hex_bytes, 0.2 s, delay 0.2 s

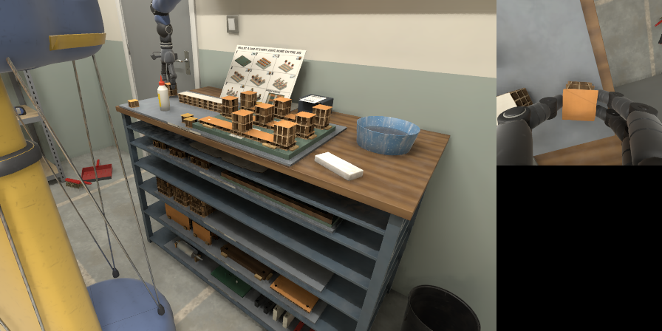R -411 309 1527, 0 100 0, -50 0 87, 50, tips 0 -37 176, 15 36 178, -15 36 178. Base. Camera 1267, 0 46 89, 100 -1 0

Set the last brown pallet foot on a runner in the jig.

81A5BA70C7FC8037A9C4F800800800800800800800800800800800800
